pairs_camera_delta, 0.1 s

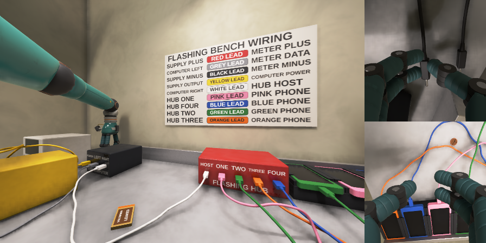R 361 -25 78, 0 100 0, -92 0 40, 21, tips 0 -19 146, 12 19 147, -12 19 147. L -364 152 619, 1 100 0, 16 0 99, 4, tips 0 11 144, 12 -10 146, -12 -11 147. Base. Head 36 0. Camera 188, 0 -100 0

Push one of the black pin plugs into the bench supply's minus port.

R: position x=+0 y=+0 z=+0 grip=+1 thumb thumb_x=+0 thumb_y=+0 thumb_z=+0 index index_x=+0 index_y=+0 index_z=+0 middle middle_x=+0 middle_y=+0 middle_z=+0 | L: position x=-1 y=-16 z=+0 rotation rx=+0.0 ry=-1.0 rz=-0.5 grip=-4 thumb thumb_x=+0 thumb_y=-15 thumb_z=-7 index index_x=+0 index_y=+12 index_z=-5 middle middle_x=+0 middle_y=+14 middle_z=-6 | head pan=-0.1 tilt=+0.0
